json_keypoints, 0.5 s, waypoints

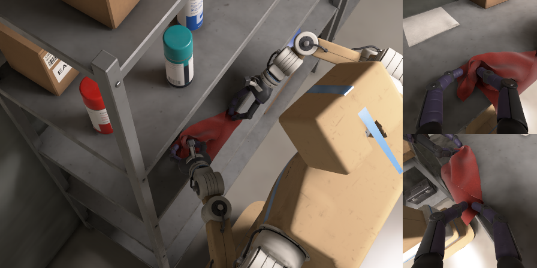R 362 -180 965, 30 70 -65, 81 -54 -21, 6, tips 0 -12 146, 0 11 146. L 429 -4 974, 68 -44 -59, -54 -84 -1, 26, tips 0 22 146, 0 -21 147. Camera 8 523 2578, 23 -34 -91, -83 -56 0
{"right": {"points": [326.1, -263.4, 1043.5, 351.4, -172.5, 968.2, 372.3, -186.6, 962.7], "thumb": [0.0, -11.6, 146.1], "index": [0.0, 10.8, 146.4]}, "left": {"points": [347.4, 48.0, 1045.4, 416.0, -23.7, 974.0, 441.2, 15.1, 974.3], "thumb": [0.0, 21.9, 145.8], "index": [0.0, -21.0, 146.6]}}

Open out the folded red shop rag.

{"right": {"points": [321.7, -266.4, 1060.0, 335.1, -168.1, 987.3, 378.9, -197.5, 975.7], "thumb": [0.0, -28.6, 146.1], "index": [0.0, 31.1, 146.7]}, "left": {"points": [334.8, 58.1, 1070.1, 395.9, -25.5, 999.1, 436.2, 36.5, 999.3], "thumb": [0.0, 40.2, 145.9], "index": [0.0, -39.2, 146.4]}}
